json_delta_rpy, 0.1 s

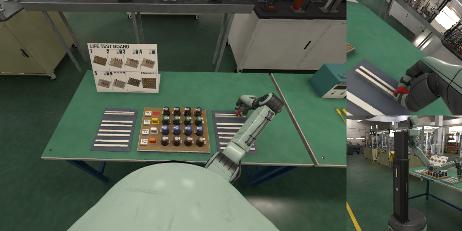R 628 -388 50, 0 0 -100, 100 -3 0, 10, tips 20 40 148, 31 69 150, 8 69 150, -13 48 73. Base. Head 0 55. Camera 103 0 769, 57 0 -82, 0 -100 0

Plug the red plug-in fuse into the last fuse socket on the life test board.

{"arm": {"position": {"x": 0.2, "y": 0.0, "z": 10.0}, "grip": 0.00, "ring": {"ring_x": 0.0, "ring_y": -0.1, "ring_z": -1.0}}}
